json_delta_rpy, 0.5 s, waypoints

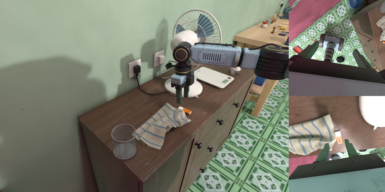R 446 -613 876, -12 11 -99, -65 -76 -1, 50. L 421 -31 1201, 0 0 -100, 0 -100 0, 110. Camera 626 23 1337, -1 -81 -58, -100 0 2

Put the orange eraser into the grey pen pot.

{"right": {"position": {"x": 9.1, "y": -13.6, "z": -8.5}, "rotation": {"roll": -0.5, "pitch": -0.3, "yaw": 0.1}}, "left": {"position": {"x": -0.5, "y": 0.2, "z": 0.2}}}
